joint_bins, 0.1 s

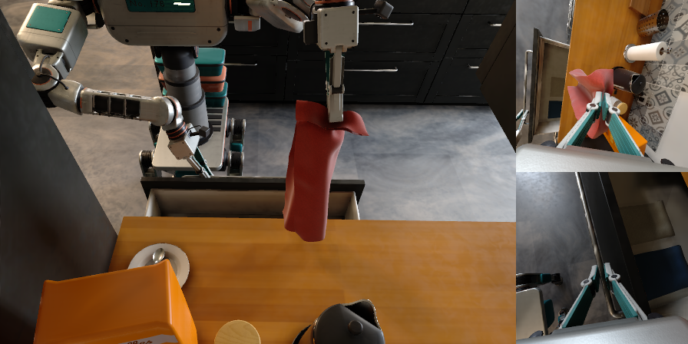R joints 78 6 -97 92 -137 68 -15, 507 147 827, 22 42 -88, 98 -6 21, 12. L joints 115 24 -56 31 102 -132 -41, 745 453 1323, 43 10 -90, 90 0 43, 3. Torso joints 285. Camera 1275 317 1791, -63 -1 -77, -1 100 0

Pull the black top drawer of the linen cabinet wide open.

128 128 126 137 125 132 133 0 128 128 128 128 128 128 128 10 128
